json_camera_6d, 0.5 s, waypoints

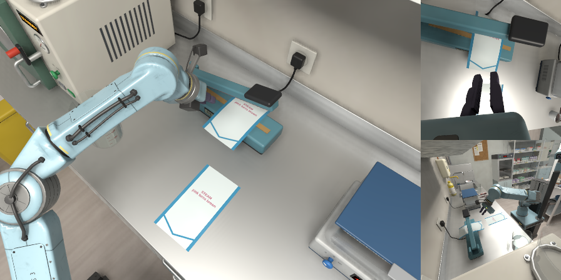R -3 -99 760, 53 14 84, 85 1 -53, 16. Base. Camera 799, -1 -54 -84
{"arm": {"position": [-0.003, -0.099, 0.760], "rotation": [0.084, -0.990, 0.115, 0.847, 0.010, -0.532], "gripper": 0.016}, "base": [0.000, 0.000, 0.000]}

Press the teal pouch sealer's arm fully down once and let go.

{"arm": {"position": [0.086, -0.135, 0.748], "rotation": [0.329, -0.939, -0.100, 0.862, 0.342, -0.375], "gripper": 0.016}, "base": [0.000, 0.000, 0.000]}
